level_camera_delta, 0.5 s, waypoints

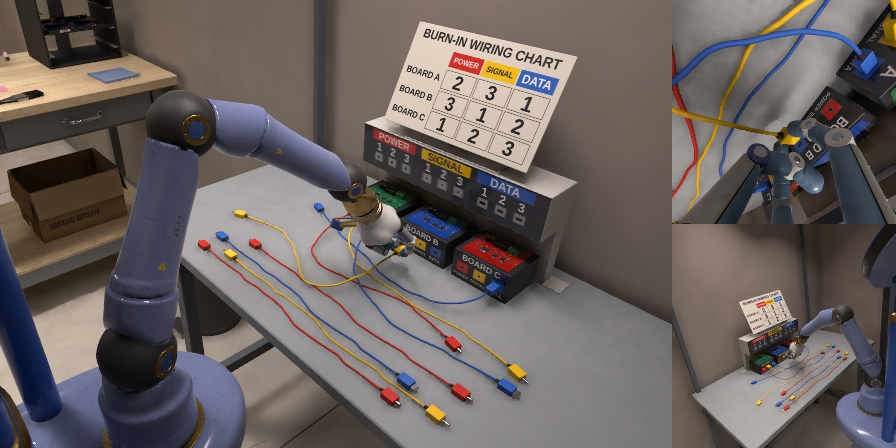R 147 657 953, 47 82 33, 61 -57 56, 23, tips 0 29 102, 15 4 145, -14 3 144. Base. Camera 1569, 1 53 85, 100 -3 0

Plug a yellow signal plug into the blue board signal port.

R516516513501484499485i484497492m515499493 B500500500
